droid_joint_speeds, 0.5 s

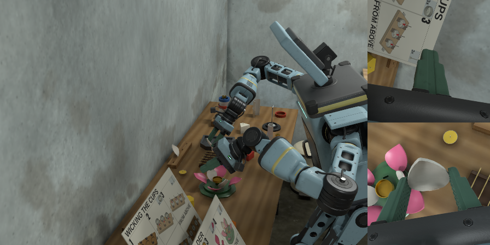R joints 121 55 -119 124 -129 48 65, 501 -203 177, 56 24 -80, 37 -93 -2, 51. L joints 92 75 -63 127 -128 64 -37, 531 333 342, 82 -7 -57, 56 -4 82, 0. Torso joints 472. Base. Camera 517 1651 1096, 6 -91 -40, -100 -5 -2

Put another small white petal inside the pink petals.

[-0.27, -0.48, 0.06, -0.33, -0.22, -0.22, 0.03, 0.62, 0.01, 0.00, 0.00, 0.01, 0.00, 0.01, 0.00, 1.00, -0.001, 0.000, 0.000, 0.000]
